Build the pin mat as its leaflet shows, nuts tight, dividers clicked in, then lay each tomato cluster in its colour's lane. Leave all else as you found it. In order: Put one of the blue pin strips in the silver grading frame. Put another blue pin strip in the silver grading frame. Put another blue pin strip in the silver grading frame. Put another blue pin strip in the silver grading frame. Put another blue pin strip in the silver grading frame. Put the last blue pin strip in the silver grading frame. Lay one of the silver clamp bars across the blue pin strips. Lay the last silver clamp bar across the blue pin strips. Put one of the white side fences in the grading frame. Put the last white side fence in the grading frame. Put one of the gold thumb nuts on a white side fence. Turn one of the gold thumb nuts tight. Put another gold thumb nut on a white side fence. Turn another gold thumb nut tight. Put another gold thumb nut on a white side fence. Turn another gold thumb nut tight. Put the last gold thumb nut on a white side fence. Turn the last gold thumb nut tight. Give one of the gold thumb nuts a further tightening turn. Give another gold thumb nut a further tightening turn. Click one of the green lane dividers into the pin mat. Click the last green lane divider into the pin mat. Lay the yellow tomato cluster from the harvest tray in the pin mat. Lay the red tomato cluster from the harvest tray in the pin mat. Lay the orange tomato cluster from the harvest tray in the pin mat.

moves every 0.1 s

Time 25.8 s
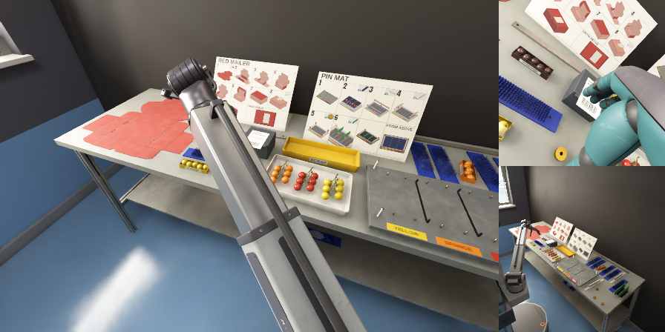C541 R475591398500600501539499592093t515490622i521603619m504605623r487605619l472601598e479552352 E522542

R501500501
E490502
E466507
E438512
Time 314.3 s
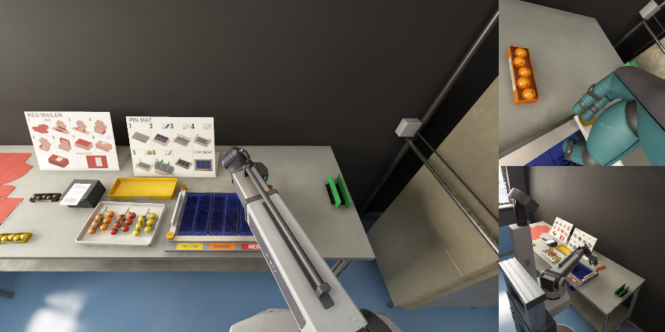C545 R507679405500600500583500556032t515524622i524571623m506571623r491531578l481532570e497628365 E501546

R482500500500482501500
R482500500501482501500
R483500501501482500500
R484500501500482500500
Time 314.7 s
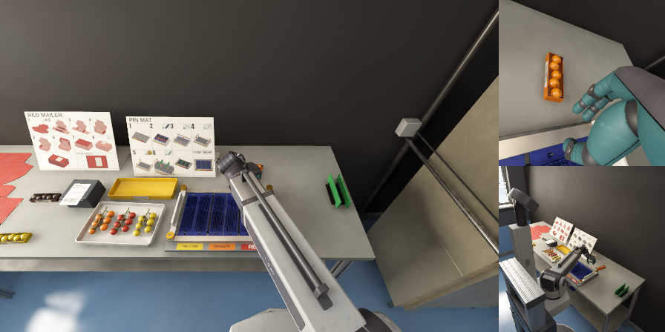C545 R499679405500600500565500576032t515524622i524571623m506571623r491531578l481532570e495628360 E501546

R483500500500482501500
R483500500500482501500
R483500501500482501500
R483499501500482501500
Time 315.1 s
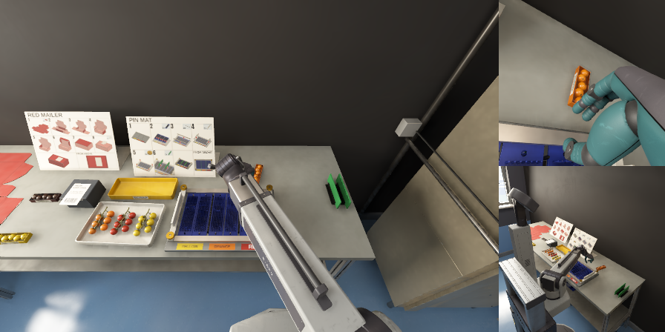C545 R491679405500600500541500591032t515524622i524571623m506571623r491531578l481532570e494628356 E501546

R483499501500482501500
R483500501500482501500
R483500500500482501500
R483500500500482501500
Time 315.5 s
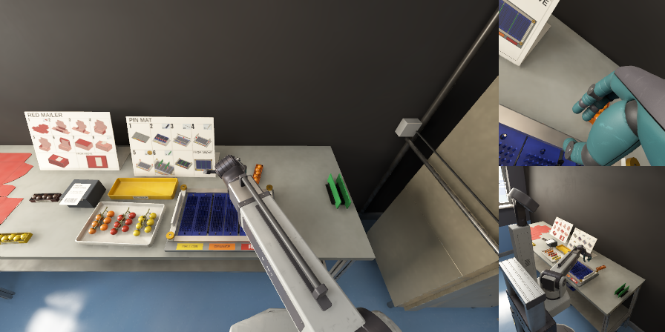C545 R483679405500600500514500599032t515524622i524571623m506571623r491531578l481532570e494627355 E501546

R483500501500482501500
R483500501500482501500
R483500501500482501500
R483500501500482501500
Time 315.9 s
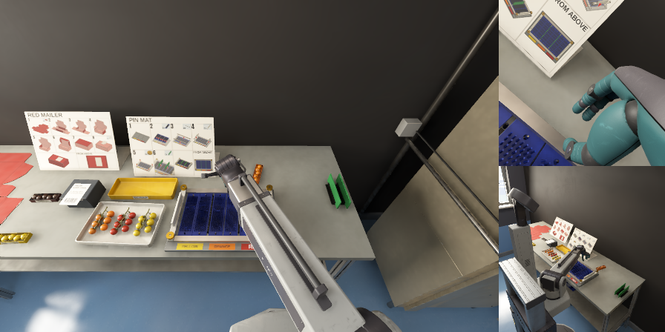C545 R474679405500600500487500599032t515524622i524571623m506571623r491531578l481532570e493627356 E501546

R483500501500482501500
R483500500500482501500
R483500501500482501500
R483500501500482501500
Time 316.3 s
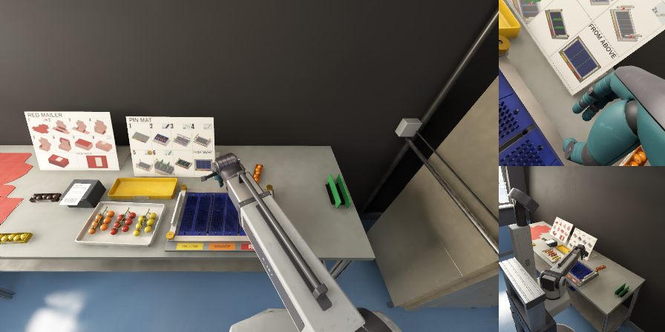C545 R467679405500600501463499593032t515524622i524571623m506571623r491531578l481532570e492628358 E501546

R483500501500482501500
R483500501499482501500
R483499501499482501500
R483499500499482501500
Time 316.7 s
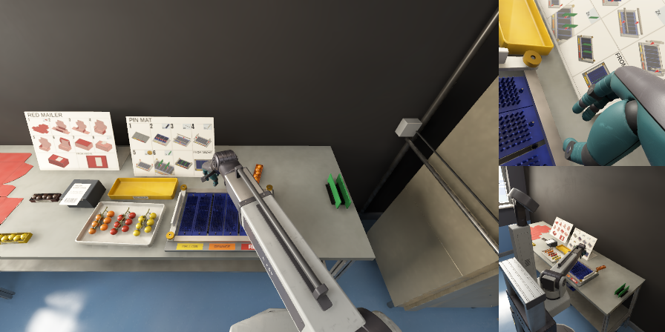C545 R458679406500600500436499577032t515524622i524571623m506571623r491531578l481532570e490627363 E501546

R483500500500482500500
R483501501500481500500
R482500501499481501500
R483500501499482501500
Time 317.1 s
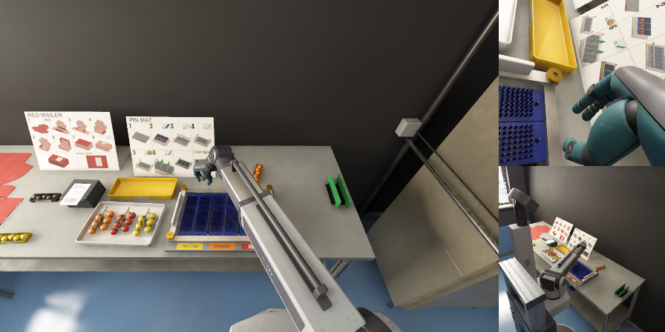C545 R451679406500600501419500559032t515524622i524571623m506571623r491531578l481532570e487628370 E501546

R483500501499482501500
R483500501499482501500
R483500501500482501500
R482500500500482500500
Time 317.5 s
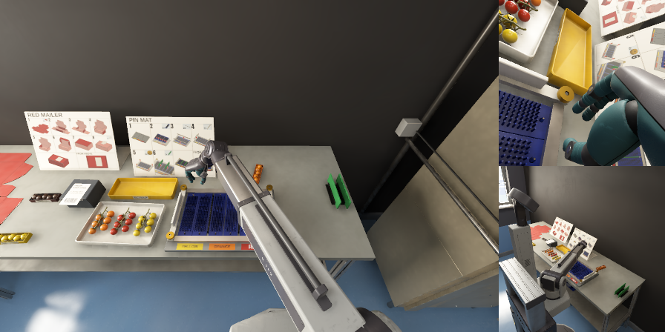C545 R442679406500600501405499531032t515524622i524571623m506571623r491531578l481532570e482628377 E501546

R482499500500482500500
R483499501499482501500
R483500501499482501500
R483500501500482500500
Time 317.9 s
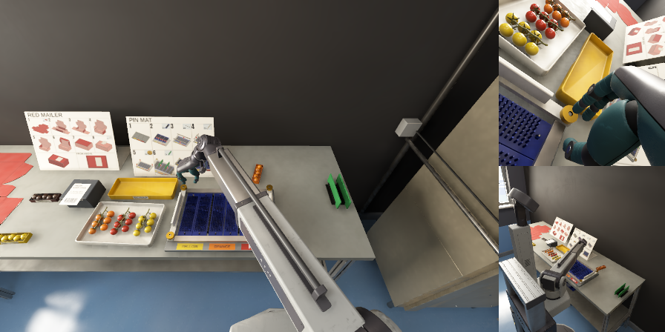C545 R434679406500600500400500503032t515524622i524571623m506571623r491531578l481532570e475628385 E501546

R483500501500482500500
R483501501499483501500
R484503500500484500500
R489509500500489500500
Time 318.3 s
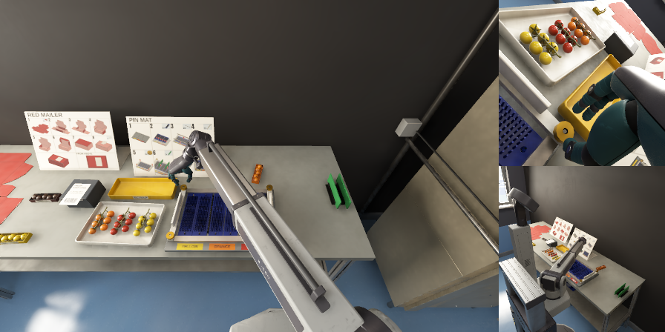C545 R426680406500600501402500478032t515524622i524571623m506571623r491531578l481532570e466629393 E501546

R495514501499494500500
R500511501
hold
hold
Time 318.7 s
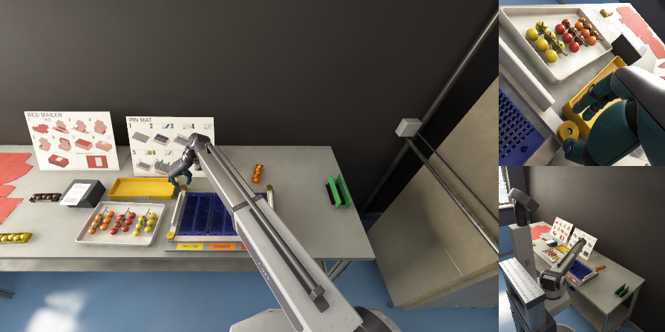C545 R426684406500600500403500475032t515524622i524571623m506571623r491531578l481532570e464632395 E501546

hold
hold
R501506501501500501500
R501513502
R501514502
